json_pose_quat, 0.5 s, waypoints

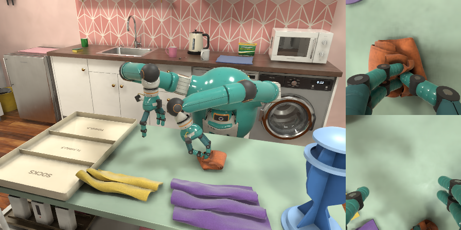R 538 -245 927, -3 1 -100, -96 26 3, 100, tips 0 -59 146, 12 58 147, -12 58 147. L 548 -21 838, -3 51 -86, 4 -86 -51, 0, tips 0 4 142, 12 -7 145, -12 -7 145. Base. Camera 1424 94 1408, -88 -25 -41, -28 96 1
{"right": {"position": [0.538, -0.245, 0.927], "rotation": [0.007, 0.606, -0.795, -0.012], "gripper": 0.100, "thumb": [0.000, -0.059, 0.146], "index": [0.012, 0.058, 0.147], "middle": [-0.012, 0.058, 0.147]}, "left": {"position": [0.548, -0.021, 0.838], "rotation": [0.266, -0.964, -0.024, 0.009], "gripper": 0.000, "thumb": [0.000, 0.004, 0.142], "index": [0.012, -0.007, 0.145], "middle": [-0.012, -0.007, 0.145]}, "base": [0.000, 0.000, 0.000]}

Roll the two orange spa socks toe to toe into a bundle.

{"right": {"thumb": [0.000, -0.060, 0.146]}, "left": {"position": [0.549, -0.030, 0.839], "rotation": [0.180, -0.983, -0.027, 0.011], "gripper": 0.033, "thumb": [0.000, 0.025, 0.145], "index": [0.012, -0.024, 0.146], "middle": [-0.012, -0.024, 0.147]}}
